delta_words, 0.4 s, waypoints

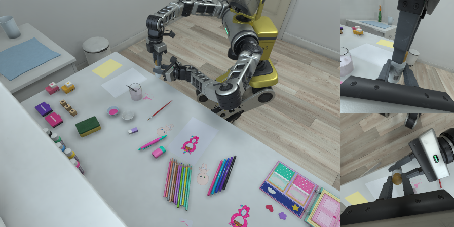R -73 712 965, 1 100 0, 59 0 -81, 24. L -75 755 966, -82 23 53, 55 0 84, 32. Camera 837, -1 76 65, 100 1 0

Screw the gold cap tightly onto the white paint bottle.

R right 1 cw 13 tipleft 1 close 6 L right 0 close 8
